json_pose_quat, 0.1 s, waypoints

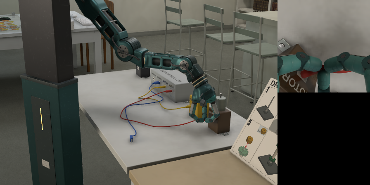R 179 -568 896, 8 -4 -100, 5 100 -4, 6, tips 0 -12 137, 8 5 136, -10 6 137. Base. Camera -1133 -1248 1538, 75 58 -34, 61 -79 0
{"arm": {"position": [0.179, -0.568, 0.896], "rotation": [0.039, 0.026, 0.999, -0.022], "gripper": 0.006, "thumb": [0.000, -0.012, 0.137], "index": [0.008, 0.005, 0.136], "middle": [-0.010, 0.006, 0.137]}, "base": [0.000, 0.000, 0.000]}

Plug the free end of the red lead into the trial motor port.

{"arm": {"position": [0.180, -0.568, 0.897], "gripper": 0.020, "thumb": [0.000, -0.019, 0.136], "index": [0.017, 0.010, 0.136], "middle": [-0.016, 0.009, 0.136]}, "base": [0.000, 0.000, -0.001]}
